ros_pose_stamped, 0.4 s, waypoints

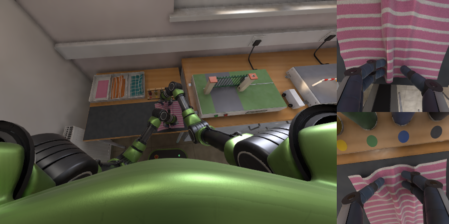R 552 -7 20, 0 -1 -100, 1 -100 1, 34, tips 0 -26 146, 12 25 147, -12 25 147. L 361 -35 18, 0 0 -100, 2 -100 0, 30, tips 0 24 145, 12 -22 146, -12 -23 146. Base. Head -3 66. Camera 93 -3 877, 40 -2 -91, -5 -100 0
right_pose: {position: {x: 0.5520, y: -0.0066, z: 0.0199}, orientation: {x: 1.000, y: 0.006, z: 0.001, w: 0.003}}
right_gripper: {position: 0.0344}
right_thumb: {thumb_x: 0.0000, thumb_y: -0.0262, thumb_z: 0.1456}
right_index: {index_x: 0.0115, index_y: 0.0254, index_z: 0.1469}
right_middle: {middle_x: -0.0115, middle_y: 0.0252, middle_z: 0.1468}
left_pose: {position: {x: 0.3609, y: -0.0352, z: 0.0175}, orientation: {x: 1.000, y: 0.008, z: 0.001, w: 0.000}}
left_gripper: {position: 0.0299}
left_thumb: {thumb_x: 0.0000, thumb_y: 0.0241, thumb_z: 0.1455}
left_index: {index_x: 0.0115, index_y: -0.0225, index_z: 0.1461}
left_middle: {middle_x: -0.0115, middle_y: -0.0233, middle_z: 0.1463}
base: {forward: 0.0000, left: 0.0000, turn_left: 0.000}
head: {pan: -0.054, tilt: 1.152}

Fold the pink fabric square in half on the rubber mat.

right_pose: {position: {x: 0.5517, y: -0.0065, z: 0.0153}, orientation: {x: 1.000, y: 0.006, z: 0.001, w: 0.003}}
right_gripper: {position: 0.0348}
right_thumb: {thumb_x: 0.0000, thumb_y: -0.0266, thumb_z: 0.1456}
right_index: {index_x: 0.0115, index_y: 0.0254, index_z: 0.1470}
right_middle: {middle_x: -0.0115, middle_y: 0.0254, middle_z: 0.1471}
left_pose: {position: {x: 0.3609, y: -0.0352, z: 0.0175}, orientation: {x: 1.000, y: 0.008, z: 0.000, w: 0.000}}
left_thumb: {thumb_x: 0.0000, thumb_y: 0.0247, thumb_z: 0.1456}
left_index: {index_x: 0.0115, index_y: -0.0226, index_z: 0.1460}
left_middle: {middle_x: -0.0115, middle_y: -0.0236, middle_z: 0.1463}
head: {pan: -0.055, tilt: 1.150}
